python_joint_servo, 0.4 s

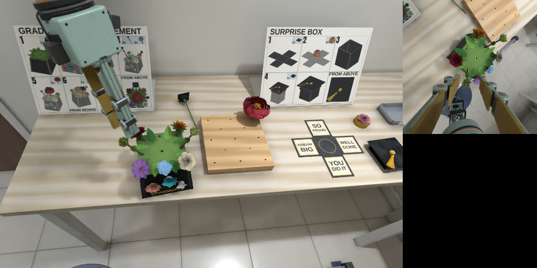R joints -20 30 136 -37 27 -122, 506 75 248, -3 -30 -95, -5 -95 30, 53. Torso joints 244. Base. Camera 340 -270 671, 50 35 -80, 63 -77 6
arm.servo_j([-0.347, 0.516, 2.380, -0.646, 0.467, -2.124])
arm.gripper.move(0.053)
torso.move(0.244)
base.move(0.000, 0.000, 0.000)

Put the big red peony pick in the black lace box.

arm.servo_j([-0.251, 0.609, 2.140, -0.426, 0.722, -2.185])
arm.gripper.move(0.072)
